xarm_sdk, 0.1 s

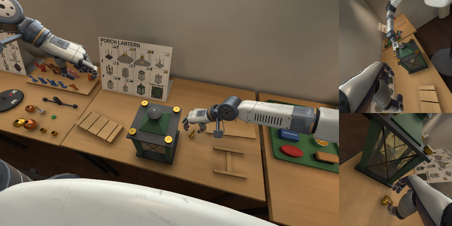R 472 -11 838, 0 0 -100, 12 99 0, 42, tips 15 18 124, 23 75 126, 6 75 125, -10 40 66, -21 39 60. L 425 394 1103, 0 0 -100, -25 97 0, 37, tips 15 -11 113, 15 -82 113, 6 -43 74, -10 -40 66, -22 -39 60. Base. Head 14 55. Camera 120 17 1451, 56 14 -82, 24 -97 0
right.set_servo_cartesian([471.8, -11.2, 838.4, 179.8, -0.1, 173.2])
right.set_gripper_position(369)
right.move_thumb(15.3, 18.5, 124.1)
right.move_index(23.4, 75.4, 125.8)
right.move_middle(6.2, 74.9, 124.9)
right.move_ring(-9.9, 40.2, 66.5)
right.move_little(-20.8, 39.3, 59.8)
left.set_servo_cartesian([425.5, 394.4, 1103.3, 179.9, -0.1, -165.6])
left.set_gripper_position(323)
left.move_thumb(15.3, -11.2, 112.5)
left.move_index(15.1, -82.0, 113.0)
left.move_middle(6.4, -43.5, 73.7)
left.move_ring(-9.6, -40.4, 66.0)
left.move_little(-21.6, -39.2, 59.6)
base.move(0.0, 0.0, 0.0)
head.move(13.7, 55.1)

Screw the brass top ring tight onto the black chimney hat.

right.set_servo_cartesian([472.3, -11.4, 808.7, 179.8, -0.1, 173.3])
right.move_thumb(15.5, 19.2, 124.2)
right.move_index(23.5, 75.6, 125.8)
right.move_middle(6.2, 74.9, 124.7)
right.move_ring(-9.9, 40.2, 65.7)
right.move_little(-21.2, 39.4, 59.2)
left.set_servo_cartesian([425.7, 394.0, 1103.2, 179.9, -0.1, -165.7])
left.set_gripper_position(324)
left.move_thumb(15.6, -11.3, 112.4)
left.move_index(15.1, -82.1, 113.0)
left.move_middle(6.4, -43.4, 73.1)
left.move_ring(-9.6, -40.4, 65.8)
left.move_little(-21.4, -39.3, 59.2)
base.move(0.0, 0.1, 0.0)
